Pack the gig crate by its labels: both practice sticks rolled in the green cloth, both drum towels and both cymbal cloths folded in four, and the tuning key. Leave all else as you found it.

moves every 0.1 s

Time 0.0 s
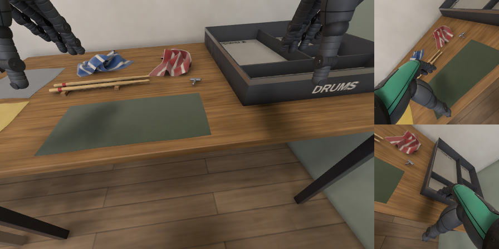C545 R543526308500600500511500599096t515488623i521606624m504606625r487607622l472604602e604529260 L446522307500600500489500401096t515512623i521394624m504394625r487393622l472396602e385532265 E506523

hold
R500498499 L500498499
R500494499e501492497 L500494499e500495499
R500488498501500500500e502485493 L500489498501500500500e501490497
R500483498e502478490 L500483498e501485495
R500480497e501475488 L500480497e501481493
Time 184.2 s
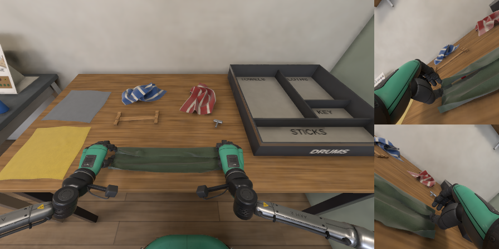C548 R530625324500582558500442582017t515531624i521563625m504562625r488561622l472563610e608581243 L428626325500582558499558418014t514468624i521439626m504439626r487436622l473436609e373555230 E500543

R501492495493500500500i500500501 L500491495493500500500i500498499
R501489495491500500500t500501500 L499488495491500500500i500499499
R501487495490500500500i500499500 L499487495490500500500
R500486494488500500500 L500485495488500500500
R501486494488500499500 L500486494488500500500
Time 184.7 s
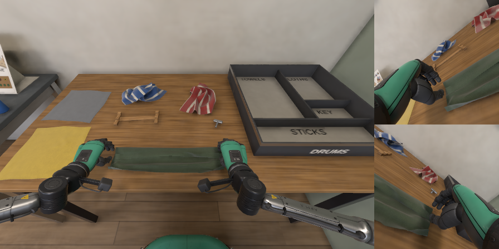C548 R531620320500590545500455590018t515530624i521563626m505564625r488564622l472566610e610578244 L428621321500590544499544410018t515470625i521437625m504437625r487436622l472434609e371544232 E500543

R501490496491500499500 L500490496492500500500
R500496498496500500500 L500496498496500500500
hold
hold
hold
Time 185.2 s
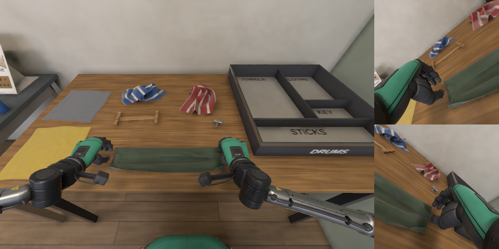C548 R531618319500593537500463593018t515530624i521563625m505564625r488564622l472566610e611577246 L428618320500593537500537407018t515470625i521437625m504437625r487436622l472434609e370539233 E500543

R499502498494500500500t500497500i500503500m499503500r500503500l500503500e499497506 L500503498494500500500t500503500i500497500m500497500r500497500l500497500
R499504496488500500500 L500505495488500500500
R498505495485500500500m500502500 L501506493485500500500
R498506494484500500500 L501506492484500500500
R498506494484500500500 L501505493484500500500
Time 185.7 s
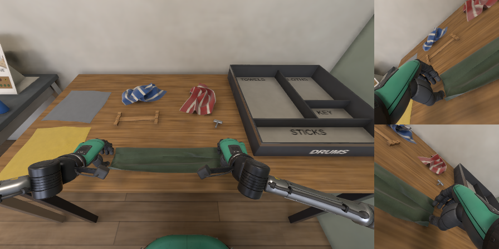C548 R530621317500598520500480598024t515527624i521566626m504566625r488567622l473569610e610576249 L428621317500598520500520402024t515473625i521434625m504434625r487433622l473431609e370539233 E500543

R498506494484500500500 L501505493484500500500
R498506494484500500500 L501507492484500500500
R498505494485500500500 L501507493485500500500
R499503496491500500500 L500504495
L500501498496500500500
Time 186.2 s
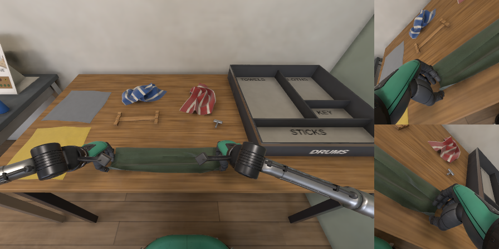C548 R529623313500600495500505600024t515527624i521566626m504566625r488567622l473569610e607577253 L428624313500600496500496400024t515473625i521434625m504434625r487433622l473431609e371544234 E500543

L500500499
hold
hold
R500504500 L500503500
R500507499 L500506500
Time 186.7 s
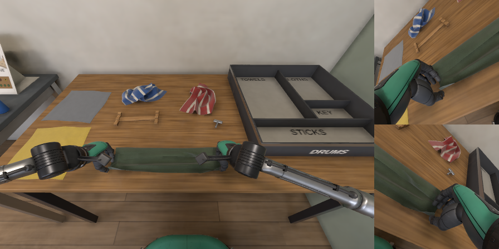C548 R529624313500600495500505600024t515527624i521566626m504566625r488567622l473569610e607577253 L428625313500600495500495400024t515473625i521434625m504434625r487433622l473431609e371544234 E500543

R500509498 L500508500
R501508498 L500507500
R501509499 L500507500
R501509499 L500508500
R501509499 L500508500
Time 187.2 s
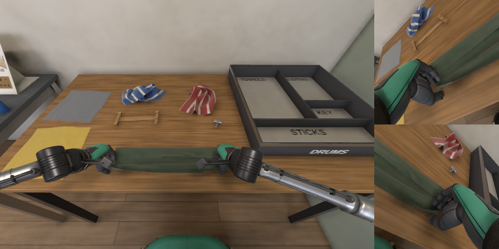C548 R529629312500600495500505600024t515527624i521566626m504566625r488567622l473569610e607578252 L428629313500600495500495400024t515473625i521434625m504434625r487433622l473431609e372548234 E500543

R501508499 L500507500
hold
R500502500
R500500500499500500500 L500500500
hold
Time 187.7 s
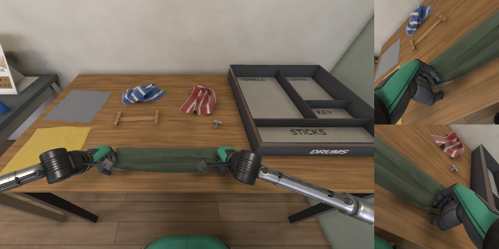C548 R530631312500600495500505600024t515527624i521566625m504566625r488567622l473569610e607579251 L428631313500600495500495400024t515473625i521434625m504434625r487433622l473431609e372550234 E500543

hold
hold
Rt500503500i500497500m500497500r500497500l500497500 Lt500496500i500502500m500503500r500503500l500503500
Rt500505500i500495500m500495500r500495500l500494500 Lt500493500i500504500m500505500r500505500l500505500
Rt500505500i500495500m500495500r500495500 Li500504500m500505500r500505500
Rt500504500i500495500m500495500r500495500l500494500 Lt500495500i500504500m500505500r500505500l500504500
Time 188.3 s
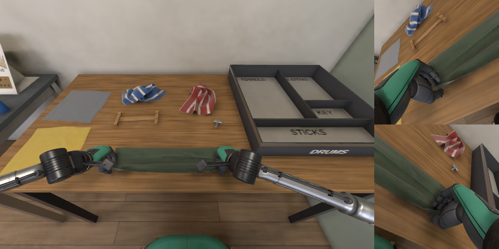C548 R530631312500600495500505600015t515532624i521562626m504562625r488562622l473564610e607579251 L428631313500600495500495400014t515467625i521437625m504438625r487438622l473436609e372550234 E500543

Rt500504500i500495500m500495500r500495500l500494500 Lt500495500i500504500m500505500r500505500l500504500
Rt500504500i500494500m500495500r500495500l500494500 Lt500495500i500505500m500505500r500505500l500504500
Rt500504500i500494500m500495500r500494500l500494500 Lt500495500i500505500m500506500r500506500l500504500
Rt500504500i500494500m500495500r500494500l500494500 Lt500495500i500505500m500506500r500506500l500504500
Rt500505500i500494499m500495500r500494500l500494500 Lt500494500i500505500m500506500r500506500l500504500
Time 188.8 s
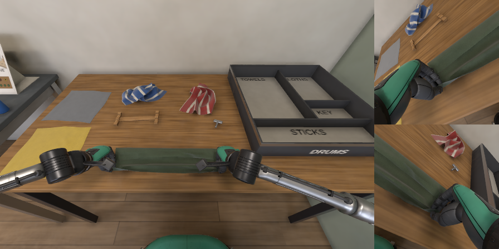C548 R530631312500600495500505600001t515537624i521554626m504554626r487554622l472554610e607579251 L428631313500600495500495400000t515460625i521444625m504447626r487446622l473442609e372550234 E500543

Rt500505500i500493499m500495500r500494500l500495499 Lt500494500i500505500m500506500r500506500l500504500
Rt500505500m500494500r500495500 Lt500494499i500506499m500505499r500505500l500504500
Rt500507500 Li500507498l500504500
Rt500506499i500498499m500498499 Lt501489497i499505498l500505500
Rt501513496i499494498m500496498 Lt502481494i499509497m501505498
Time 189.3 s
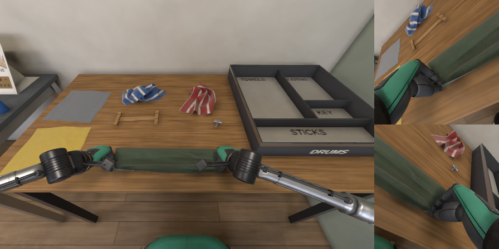C548 R530630312500600495500505600000t515539626i521551626m504550627r487547622l472549609e607579251 L428631313500600495500495400000t514458626i521447626m503451626r487453622l472448609e372550234 E500543

Rt502523492i498488495m500492496 Lt503474490i499512495m501507496
R501498500t503528489i498485494m501491496 L500498500t503473489i499514494l500501500
R501495500 L500495500
R501493501 L500493501
R501492502 L500492502t503478490i496515494
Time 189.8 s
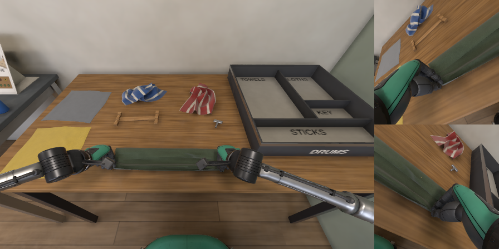C548 R530629312500600495500505600000t514541626i518551626m504549627r487547622l472549609e607578251 L428629313500600495500495400000t515452624i524445627m503451626r487453622l472451609e372548234 E500543

R501492502 L499492502
R501492502 L499492502
R501492503 L499492503
R501491505499500500500e501495507 L499491504499500500500
R501490507497500500500 L499489506497500500500
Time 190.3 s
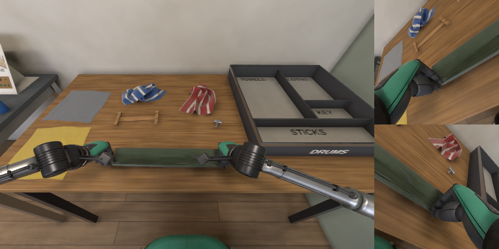C548 R530625313500600494500506600000t514541626i518551626m504549627r487547622l472549609e607577253 L428625314500600494500494400000t514452624i522445627m503451626r487453622l472451609e371546234 E500543

R502489509495500500500 L499489508495500500500
R502490510494500500500 L499489510494500501500
R502490511494500499500 L499490511493500501500
R501492511493500499500m500492495 L499492511493500500500
R500494511492500500500 L500494512493500500500
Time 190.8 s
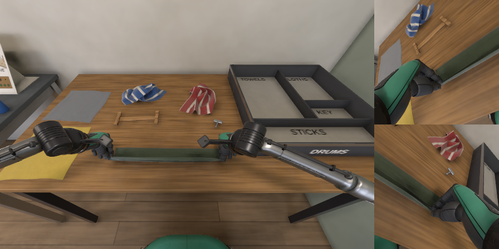C548 R531620318500599484500516599000t514541626i518551626m504549627r487547622l472549609e605576259 L428620319500599484500484401000t514452624i522445627m503451626r487453622l472451609e373553238 E500543

R500497512492500500500 L499497511492500500500
R500499512492500500500i501484494 L500498511492500500500
R501500512492500500500 L499500511492500500500
R501500512491500500500 L500501512491500500500
R500500512491500500500 L500501513490500500500
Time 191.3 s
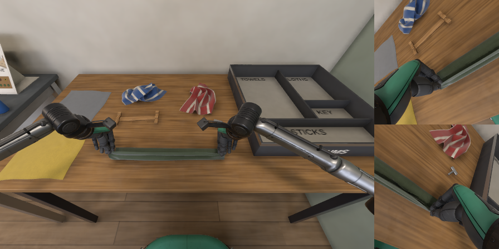C548 R531619323500595470500530595000t516541626i522550626m503545624r487547622l472549609e601576265 L428619324500595470500470405000t514452624i522445627m503451626r487453622l472451609e378563245 E500543

R499501513490500500500 L501501514490500500500
R499502514489500500500m501496498 L500502514490500500500
R500503515489500500500 L500503514489500501500
R500502511492500500500 L500502510492500500500
L501500505496501500500
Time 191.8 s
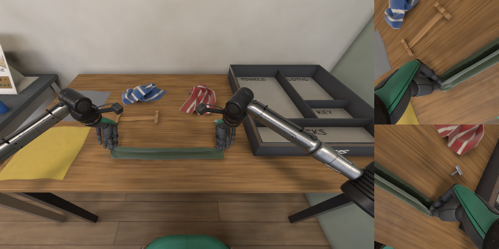C548 R531620329500589454500546589000t516541626i523550625m503545624r487547622l472549609e594576272 L428620330500589454500454411000t514452624i522444627m503451626r487453622l472451609e386569256 E500543

L500499500
hold
hold
hold
hold
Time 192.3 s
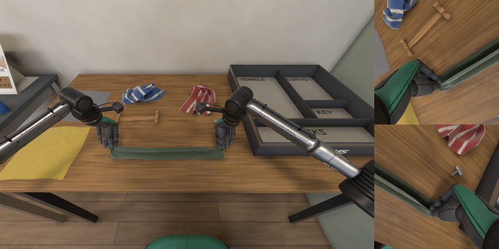C548 R531620329500588453500547588000t516541626i523550625m503545624r487547622l472549609e593576273 L428620330500588453499453412000t514452624i522444627m503451626r487453622l472451609e386569257 E500543

hold
hold
hold
hold
hold
R500500501499500500500 L500500501499500500500
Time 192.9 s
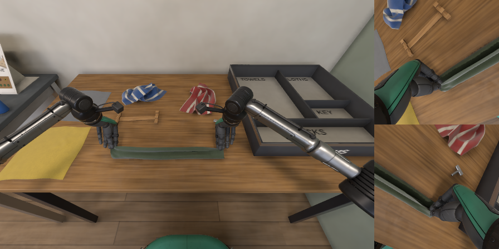C548 R531620329500588453500547588000t516541626i523550625m503545624r487547622l472549609e593576272 L428620330500588453499453412000t514452624i522444627m503451626r487453622l472451609e386569257 E500543

R500502504496500500500 L500503504496500500500
R499503508493500500500 L500505508493500500500
R499505511491500500500 L501505511492500500500
R499505511491500500500 L501505512492500500500
R500505510492500500500 L501505511492500500500
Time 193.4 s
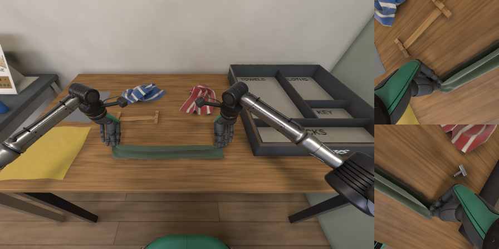C548 R530622333500582442500558582000t516541626i523550625m503545624r487547622l472549609e588576277 L428622334500582443499443418000t514452624i522444627m503451626r487453622l472451609e392571263 E500543

R500504509493500500500 L501505509493500501500
R500504508495500500500 L501504508494500501500
R500504507495500500500 L500504508495500500500
R500505507496500500500 L500504507496500500500
R500505507496500500500 L500504507496500500500
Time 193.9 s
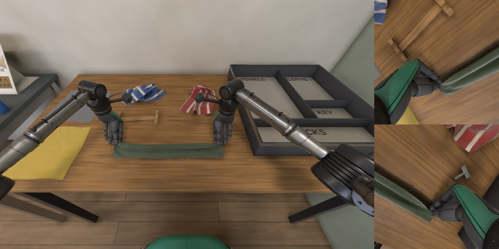C548 R530624337499576435500565576000t516541626i523550625m503545624r487547622l472549609e582574281 L428624337500576435499435424000t514452624i522444627m503451626r487453622l472451609e398572271 E500543

R500505507497500500500 L500504506497500500500
R500504507497500500500 L500504506497500500500
R500504507498500499500 L499504506497500501500
R500504505498499499500 L500504506497500500500
R500504505498500500500 L499505506498500500500
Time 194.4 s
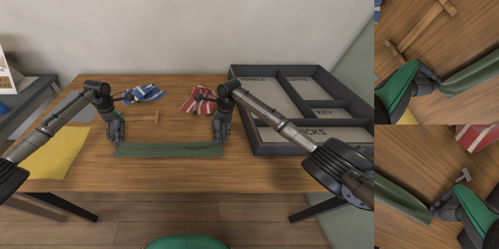C548 R531627340500572431500569572000t516541626i523550625m503545624r487547622l472549609e577573284 L428626340500572431500431428000t514452624i522444627m503451626r487453622l472451609e403572276 E500543

R500504505498500500500 L500505505498500500500
R500504505 L500504505
R500504504499500500500i497486494 L500504504t503479491
R500503503
R500501501
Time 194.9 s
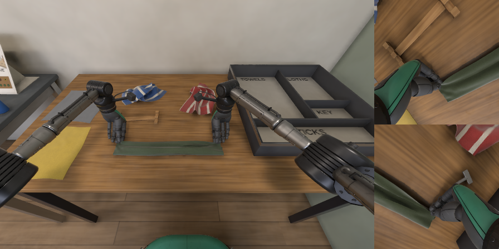C548 R530628342500571429500571571000t515542626i524548625m503545625r487547622l472549609e574573286 L428628342500571429500429429000t514451624i521444627m503451626r487453622l472451609e406571278 E500543

hold
hold
hold
hold
hold
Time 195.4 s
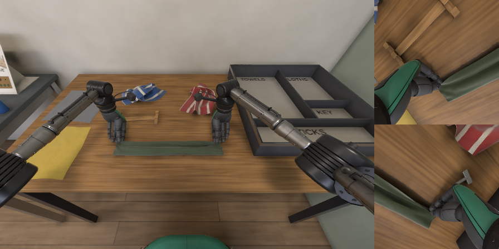C548 R530628342500571429500571571000t515543625i524548625m503546625r487547622l472549609e574573286 L428628342499571430500430429000t514451624i521444627m503451626r487453622l472451609e406571278 E500543

hold
hold
hold
hold
hold
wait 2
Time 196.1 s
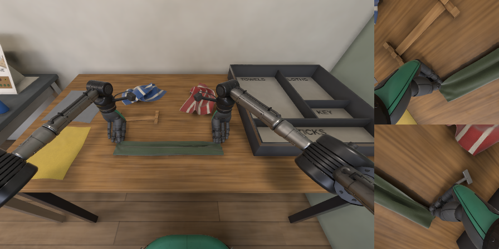C548 R530628342500571429500571571000t515543625i524548625m503546625r487547622l472549609e574573286 L428628342499571430500430429000t514451624i521443627m503451626r487453622l472451609e406571278 E500543

hold
hold
hold
hold
hold
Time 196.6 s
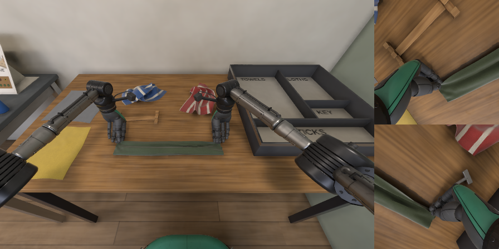C548 R530628342500571429500571571000t514543625i524548625m503547625r487547622l472549609e574573286 L428628342499571430500430429000t514451624i521443627m503451626r487453622l472451609e406571278 E500543

hold
hold
hold
hold
hold
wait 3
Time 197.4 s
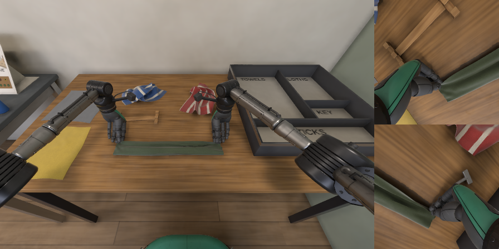C548 R530628342500571429500571571000t514543625i524548625m503547625r487547622l472549609e574573286 L428628342499571430500430429000t514451624i521443627m503451626r487453622l472451609e406571278 E500543

hold
hold
hold
hold
hold
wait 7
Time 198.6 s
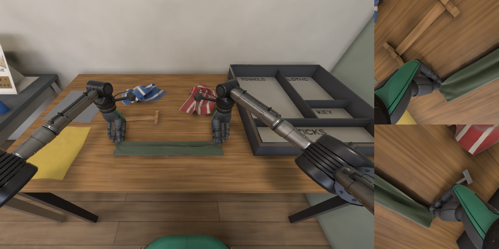C548 R530628342500571429500571571000t514544625i524548625m503547626r487547622l472549609e574573286 L428628342499571430500430429000t514451624i521443627m503451626r487453622l472451609e406571278 E500543

hold
hold
hold
hold
hold
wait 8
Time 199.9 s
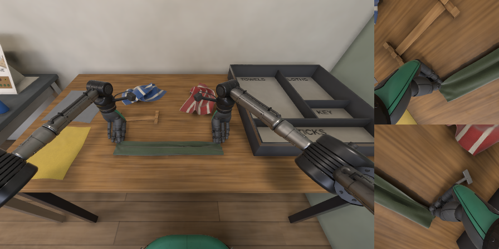C548 R530628342500571429500571571000t514544625i524548625m503547626r487547622l472549609e574573286 L428628342499571430500430429000t514451624i521443627m503452626r487453622l472451609e406571278 E500543

hold
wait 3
R500498501 L500498501
R500497501t502516494i497493497m501498498r500504500l499503501 Lt502487494i499513495m501502498r500497500l499497501
Rt501501498i498502500m501507500r500508500l499509501 L500498501t501503499i500502498m501493499r500493499l499490501
Rt501488500i498512501m501512500r499518502l501511500 L500499500t500516500i499495498m500485501r499482502l499484501
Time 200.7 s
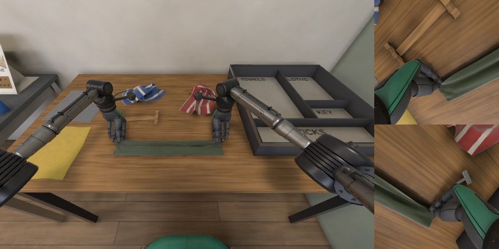C548 R530628342500571429500571571000t514544625i523549625m503548626r487549622l472551609e574572286 L428628343499571430500430429000t515451624i522443627m504451625r487451622l472449610e406571278 E500543

Rt502486499i498515500m501513500r500513500l500511500 Lt500519500i499494498m500486500r500487501l500488500
Rt502487499i498513498m501511499 Lt500517501i499493499m500490500r501492500l501494499
Rt500495500i499507500m500505500l500505500 Lt500507500i500497500m500497499l501498499
Lt500501500r500499499
R500498504i501500501 L500499504t500499500m500500501
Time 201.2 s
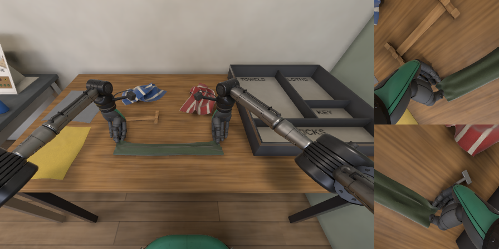C548 R530628342500571429500571571020t515529624i520564626m504563625r487564622l472565609e574572286 L428628343499571430500430429020t515471624i521436625m504436625r488436622l473435609e406571279 E500543

R500496508t500501500i501499500 L500498509m500501501
R500495511501500500500 L500496511501500500500
R500494510503500500500 L500495510502500500500
R500494507504500500500 L500494507503500500500
R499492504504500500500 L500493505504500500500
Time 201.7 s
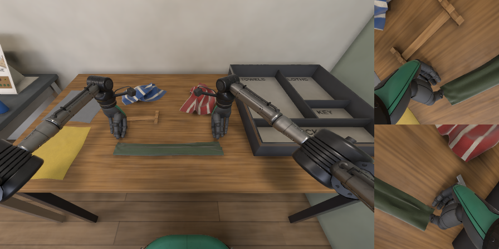C548 R530625346500573432500568573019t515530624i521564626m504564625r487564622l473566609e572570288 L428626347500572431500431428018t515470624i521436625m504437626r487436621l473434609e408569281 E500543

R499491501505500500500 L499491502506500500500
R499488499508500500500 L499489499508500500500
R500486497512500500500 L500487496511500500500
R500484495514500500500e526502488 L501485495514500500500
R500486494515500500500 L500485493516500500500
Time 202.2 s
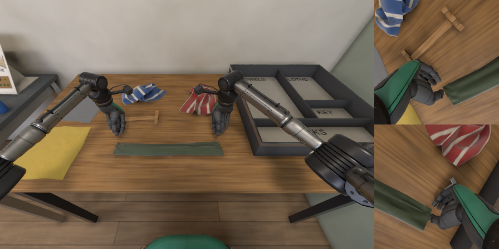C548 R530620347500583444501556583019t515530624i521564626m504564625r487564622l473566609e580571284 L428621347499583444500444417018t515470624i521436625m504437626r487436621l473434609e401570275 E500543

R499488493516500500500 L499488493517500500500
R499492492516500500500 L499492493516500499500
R499495491515500500500 L500495492515500499500e478496474
R500497490515500500500 L500497490515500500500
R500498489515500501500 L500497489515500500500
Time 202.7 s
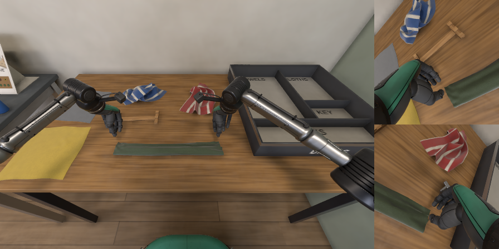C548 R530617344500595469501531595019t515530624i521564626m504564625r487564622l473566609e591573276 L428617345499595469499469405018t515470624i521436625m504437626r487436621l473434609e389570261 E500543

R499498486515500501500 L500498487515500500500
R499498485515500500500 L499499485515500500500
R499498484516500500500 L499500484516500499500
R500499483515500500500 L500499483515500499500
R500500487511500500500 L501499488511500500500
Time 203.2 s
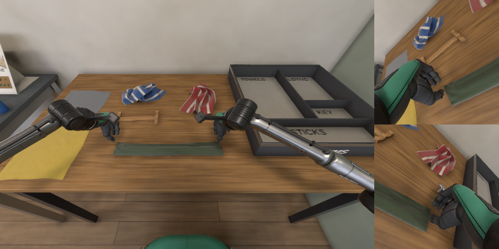C548 R530616337500600496501504600019t515530624i521564626m504564625r487564622l473566609e600575266 L428617339500600496499496400018t515470624i521436625m504437626r487436621l473434609e379564246 E500543

R500500494 L501500494
hold
hold
hold
R499502498t500499500i500501500m500501500r500502500l500502500 L500502498t500502500i500498500m500497499r500498500l500497500
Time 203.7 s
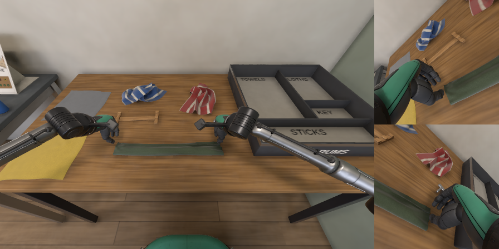C548 R530616336500600500501500600019t515530624i521564626m504564625r487564622l473566609e601576264 L428617337499600500499500400018t515470624i521436625m504437626r487436621l473434609e378563243 E500543

R499505496t500493500i500507500m500507500r500507500l500508500 L501505495t500508500i500492500m500492499r500492500l500492500
R499508495t500487500i500512500m500512500r500510500l500512500 L501508494t500513500i500487500m500487500r500489500l500487500
R499508496t500484500i500516500m500516500r500511500l500514500 L501508495t500516500i500484500m500484500r500488500l500486500
R499509496t500486500i500514500m500514500r500512500l500513500 L501507496t500513500i500487500m500487500r500487500l500487500
R499509496r500511500 L501507495
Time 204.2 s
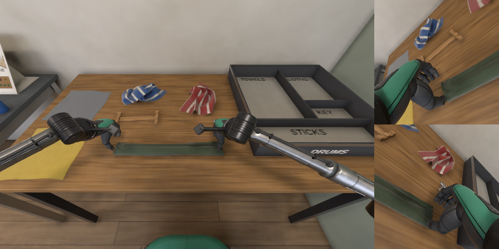C548 R529619334500600500501500600053t515513625i521581626m504581625r487578622l473583610e601577263 L428620335499600500499500400053t515487624i521419625m504419625r487421622l473416609e378563242 E500543

R500509495 L501508494
R500507496 L501507495r500498500
R500505497 L501504497
hold
hold
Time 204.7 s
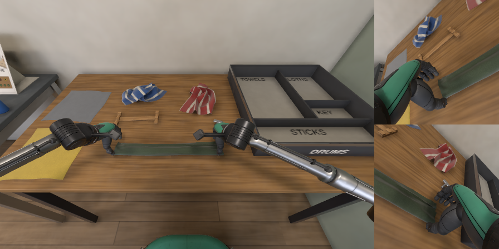C548 R529623333500600500501500600060t515509625i521584626m504584625r487585622l473587609e601578262 L429623333499600500499500400060t515491624i521416625m504416625r487415622l473413609e377563241 E500543

hold
R500502498 L500503498
R501505497 L501505497
R501507496 L501507496
R501506498 L501506497
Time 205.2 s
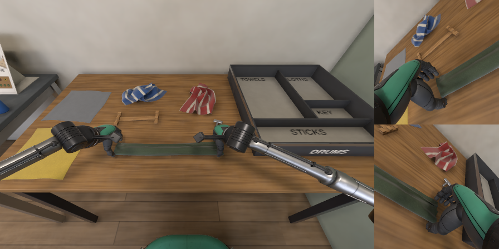C548 R529625332500600500501500600060t515509625i521584626m504584625r487585622l473587609e602578261 L429625332499600500499500400060t515491624i521416625m504416625r487415622l473413609e377563240 E500543

R501506498 L500507497
R501506498 L500507498
R501507499 L500506499
R500507500 L501506500
R499506500 L500506500
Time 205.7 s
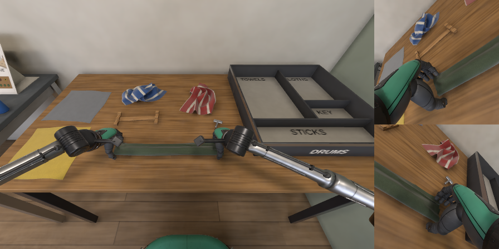C548 R529628331500600500501500600060t515509625i521584626m504584625r487585622l473587609e602579260 L429629332499600500499500400060t515491624i521416625m504416625r487415622l473413609e378564240 E500543

R499506500 L500507500
R500506500 L500506500
R500506500e501498501 L500505500
L500503500
R500501500
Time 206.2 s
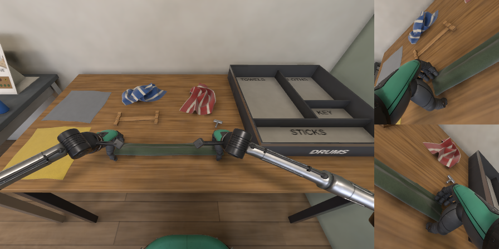C548 R529631331500600500501500600060t515509625i521584626m504584625r487585622l473587609e601579260 L429631332499600500499500400060t515491624i521416625m504416625r487415622l473413609e379566240 E500543

hold
hold
hold
Rt500506500i500496500m500495500r500495500l500496500 Lt500494500i500506500m500504500r500505500l500505500
hold
Rt500505500i500495500m500495500r500495500l500497500 Lt500495500i500505500m500505500r500505500l500504500
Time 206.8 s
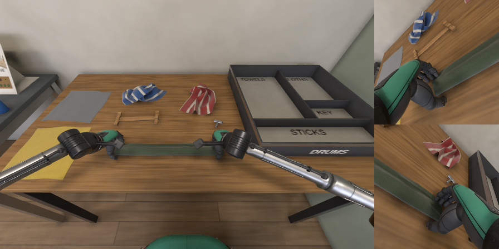C548 R529631331500600500501500600051t515514625i521581626m504580625r487580622l473583610e601579260 L429631332499600500499500400051t515486624i521421625m504419625r487420622l473418609e379566240 E500543

Rt500504500i500495500m500495500r500495500l500497500 Lt500496500i500505500m500504500r500505500l500504500
Rt500504500i500495500m500495500r500495500l500497500 Lt500496500i500505500m500504500r500505500l500504500
Rt500504500i500494500m500495500r500494500l500497500 Li500505500m500504500r500505500l500504500
Rt500504500i500494500m500495500r500494500l500497500 Lt500496500i500504500m500504500r500505500l500504500
Rt500504500i500494500m500495500r500494500l500497500 Li500504500m500504500r500505500l500504500
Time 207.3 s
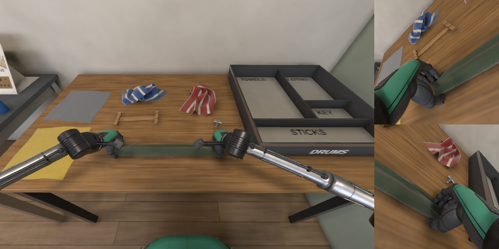C548 R529631331500600500501500600037t515520625i521572626m504572625r487572622l473578610e601579260 L429631332499600500499500400039t515480624i521427625m504426625r487428622l473424609e379566240 E500543

Rt500504500i500494500m500495500r500494500l500497500 Lt500496500i500504500m500504500r500505500l500504500
R500499500t500505500i500494500m500495500r500494500l500497500 Lt500496500i500504500m500504500r500505500l500504500
Rt500505500i500494500m500495500r500494500l500496500 Lt500496500i500504500m500504500r500505500l500505500
Rt500505500i500494500m500495500r500494500 Lt500496500i500504500m500504500r500505500l500504500
Rt500505500i500493500m500495500r500494500l500496500 Lt500496500i500504500m500504500r500505500l500505500
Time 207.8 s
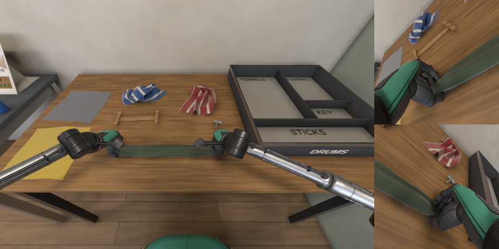C548 R529631331500600500501500600022t515527625i521563626m504564625r487562622l473573610e601579260 L429631332499600500499500400028t515476624i521433625m504432625r487436622l473431609e379566240 E500543

Rt500505500i500493500m500495500r500494499l500496500 L500501501t500495500i500504500m500504500r500505500l500505500
R500500501t500505500i500493500m500495500r500494499l500496500 Lt500495500i500504500m500504501r500505500l500505500
Rt500505500i500493500m500495500r500494500l500495500 L500501501t500495500i500504500m500504501r500505500l500505500
Rt500506500i500492499m500495500l500495500 Lt500494500i500505500m500505500r500505500l500505500
Rt499506500i500492499m500494500r500495500l500495500 Lt500494500i500505500m500505500r500505500l500505500
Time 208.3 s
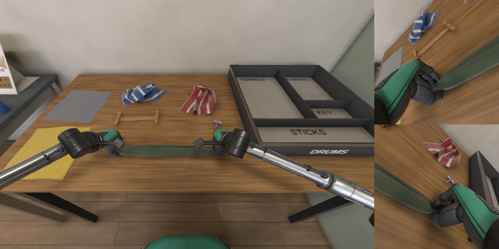C548 R529631332500600500501500600005t515535625i522552626m504556626r487553622l472565610e601579260 L429631332499600500499500400016t515470625i521439625m504440625r487444622l473439609e379566240 E500543

Rt499506499i500493498m500494499r500494500l500494500 Lt500494500i500505500m500505500r500506500l500505500
Rt500507499m500494499r500494500l500494500 L500502501t500493499i500505500m500505500r500506500l500505500
Rt500504499i499497499m500495500l500494500 Lt500492499i500505500m500505500r500506500l500505500
Rt500503499m500495500l500494500 Li500506500m500505500r500505500l500505500
Rt501507498i499496498m500500499l500491500 Lt500494500i500506500m500505500l500506500
